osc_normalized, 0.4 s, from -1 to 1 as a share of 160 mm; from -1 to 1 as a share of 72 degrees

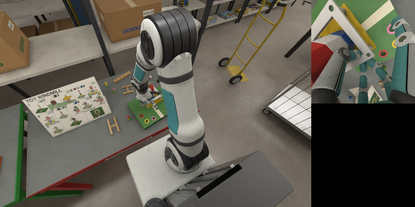R 490 -24 148, 12 -15 -98, -8 98 -16, 15, tips 0 -17 148, 89 -29 145, 9 12 146, -8 12 147, -89 -29 145. Base. Camera 5 154 888, 49 -25 -83, -46 -89 0

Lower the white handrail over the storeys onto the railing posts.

[0.006, 0.000, -0.031, 0.000, 0.000, 0.000, 1.00, 0.000, 0.000, 0.000, 0.000, 0.000, 0.000, 0.000, 0.000, 0.000, 0.000, 0.000, 0.000, 0.000, 0.000, 0.000, 0.000, 0.000, 0.000]
